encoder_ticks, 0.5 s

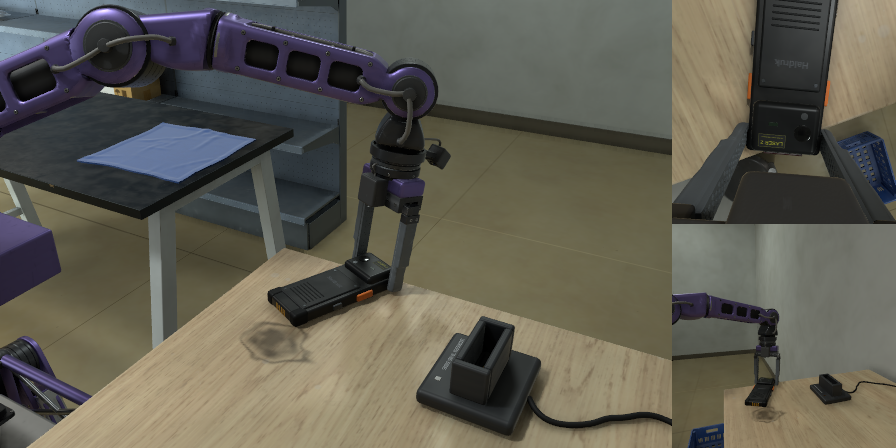R joints -35 61 -17 43 9 85 140, 597 289 15, -8 -15 -98, -90 44 0, 69. Torso joints 55. Camera 918 -371 468, -44 77 -46, 87 50 -1
1649,2744,1851,2540,2152,3013,3638,69,55

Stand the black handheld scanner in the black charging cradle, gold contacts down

1649,2728,1849,2544,2150,3024,3635,66,55
